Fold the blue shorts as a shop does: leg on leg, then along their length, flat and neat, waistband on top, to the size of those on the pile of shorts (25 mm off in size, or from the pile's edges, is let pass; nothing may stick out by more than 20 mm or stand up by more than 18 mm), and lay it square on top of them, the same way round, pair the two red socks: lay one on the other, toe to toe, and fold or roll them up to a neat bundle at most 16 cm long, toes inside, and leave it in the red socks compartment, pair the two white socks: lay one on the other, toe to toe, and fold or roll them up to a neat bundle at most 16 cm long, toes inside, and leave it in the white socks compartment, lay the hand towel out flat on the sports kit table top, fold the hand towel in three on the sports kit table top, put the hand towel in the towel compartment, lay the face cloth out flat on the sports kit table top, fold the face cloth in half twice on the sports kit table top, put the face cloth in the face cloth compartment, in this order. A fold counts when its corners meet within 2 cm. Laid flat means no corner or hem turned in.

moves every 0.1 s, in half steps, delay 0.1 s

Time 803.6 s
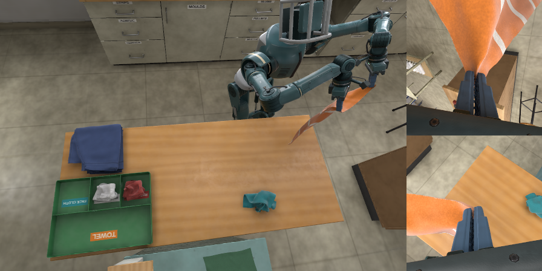C567 R670709372535582454442481421002e587694371 L718708406534583455526537589004e738688489

R500500500
hold
hold
hold
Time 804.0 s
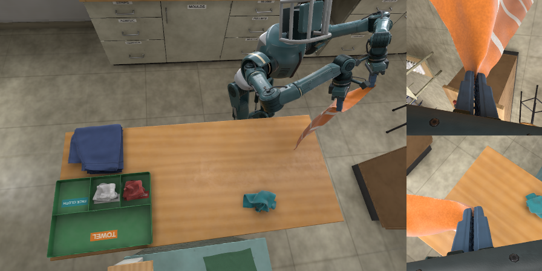C567 R670709372535582454442481421002e587694371 L718708406534583455526537589004e738688489

hold
hold
hold
hold
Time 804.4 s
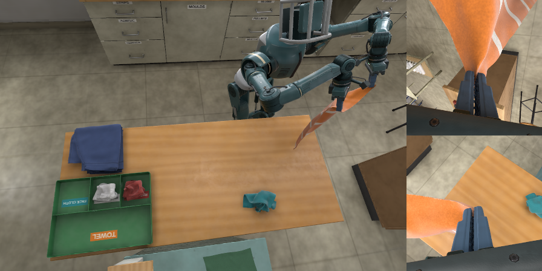C567 R670709372535582454442481421002e587694371 L718708406534583455526537589004e738688489

hold
hold
hold
hold
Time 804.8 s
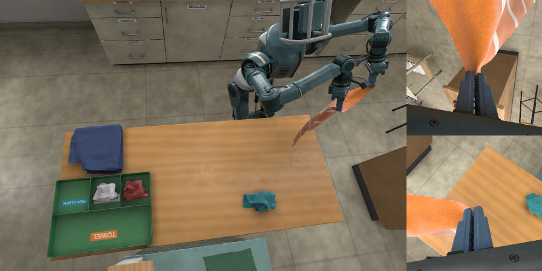C567 R670709372535582454442481421002e587694371 L718708406534583455526537589004e738688489

hold
hold
hold
hold
